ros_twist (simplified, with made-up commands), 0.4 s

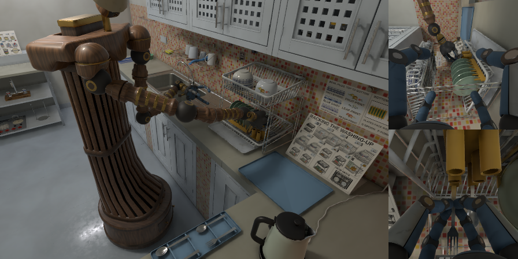R 950 272 144, 58 62 -53, -26 75 60, 8, tips 0 -12 177, 13 0 176, 2 16 178, -15 -2 178. L 472 404 210, 84 -54 -10, -44 -56 -70, 129, tips 0 74 179, 74 0 179, 0 -75 179, -74 0 179. Base. Camera 799 -1179 980, -20 82 -54, 97 24 0

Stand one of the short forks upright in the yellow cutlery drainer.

right_twist: {linear: {x: -0.012, y: -0.005, z: -0.027}, angular: {x: 0.00, y: 0.00, z: 0.00}}
right_gripper: {position: 0.000}
right_thumb: {thumb_x: 0.000, thumb_y: 0.000, thumb_z: 0.000}
right_index: {index_x: 0.000, index_y: 0.000, index_z: 0.000}
right_middle: {middle_x: 0.000, middle_y: 0.000, middle_z: 0.000}
right_ring: {ring_x: 0.000, ring_y: 0.000, ring_z: 0.000}
left_twist: {linear: {x: 0.000, y: -0.001, z: 0.000}, angular: {x: 0.00, y: 0.00, z: 0.00}}
left_gripper: {position: 0.130}
left_thumb: {thumb_x: 0.000, thumb_y: 0.000, thumb_z: 0.000}
left_index: {index_x: 0.000, index_y: 0.000, index_z: 0.000}
left_middle: {middle_x: 0.000, middle_y: 0.000, middle_z: 0.000}
left_ring: {ring_x: 0.000, ring_y: 0.000, ring_z: 0.000}
cmd_vel: {linear: {x: 0.000, y: 0.000}, angular: {z: 0.000}}
